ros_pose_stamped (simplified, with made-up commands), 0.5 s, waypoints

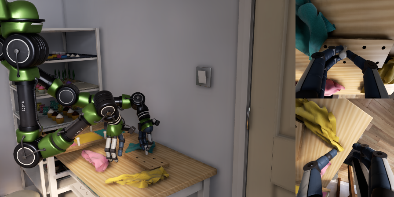R 339 -366 923, 0 0 -100, -84 -54 0, 38, tips 0 -28 145, 12 27 146, -12 27 147. L 608 -198 835, 0 0 -100, -9 -100 0, 2, tips 0 10 145, 12 -11 147, -12 -8 146. Base. Camera -204 -1303 1383, 59 78 -21, 80 -60 -3
right_pose: {position: {x: 0.3390, y: -0.3661, z: 0.9235}, orientation: {x: 0.877, y: -0.480, z: -0.002, w: 0.001}}
right_gripper: {position: 0.0381}
right_thumb: {thumb_x: 0.0000, thumb_y: -0.0280, thumb_z: 0.1454}
right_index: {index_x: 0.0115, index_y: 0.0273, index_z: 0.1462}
right_middle: {middle_x: -0.0115, middle_y: 0.0272, middle_z: 0.1465}
left_pose: {position: {x: 0.6082, y: -0.1976, z: 0.8347}, orientation: {x: 0.999, y: -0.044, z: -0.001, w: 0.001}}
left_gripper: {position: 0.0023}
left_thumb: {thumb_x: 0.0000, thumb_y: 0.0096, thumb_z: 0.1447}
left_index: {index_x: 0.0115, index_y: -0.0114, index_z: 0.1465}
left_middle: {middle_x: -0.0115, middle_y: -0.0082, middle_z: 0.1459}
base: {forward: 0.0000, left: 0.0000, turn_left: 0.000}

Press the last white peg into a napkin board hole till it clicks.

right_pose: {position: {x: 0.3389, y: -0.3660, z: 0.9235}, orientation: {x: 0.877, y: -0.480, z: -0.002, w: 0.001}}
right_thumb: {thumb_x: 0.0000, thumb_y: -0.0279, thumb_z: 0.1454}
right_index: {index_x: 0.0115, index_y: 0.0272, index_z: 0.1462}
right_middle: {middle_x: -0.0115, middle_y: 0.0265, middle_z: 0.1466}
left_pose: {position: {x: 0.6085, y: -0.1979, z: 0.8534}, orientation: {x: 0.999, y: -0.044, z: -0.001, w: 0.001}}
left_gripper: {position: 0.0000}
left_thumb: {thumb_x: 0.0000, thumb_y: 0.0028, thumb_z: 0.1417}
left_index: {index_x: 0.0115, index_y: -0.0036, index_z: 0.1436}
left_middle: {middle_x: -0.0115, middle_y: -0.0042, middle_z: 0.1447}
base: {forward: -0.0001, left: 0.0000, turn_left: 0.000}
